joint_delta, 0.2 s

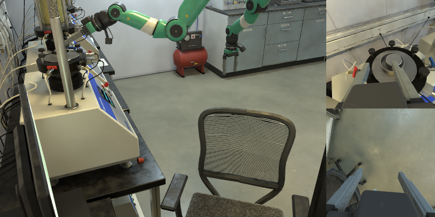R joints 8 33 22 0 -55 -8, 361 -253 988, 0 0 -100, 0 -100 0, 80. L joints 51 27 87 0 -53 -1, 389 671 1332, 57 68 -47, 77 -64 0, 49. Torso joints 635. Base. Camera -853 1049 1653, 74 -49 -46, -57 -82 -3

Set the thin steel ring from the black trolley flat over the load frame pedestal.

R500500501501500499500 L500394639502506501528 B500500500
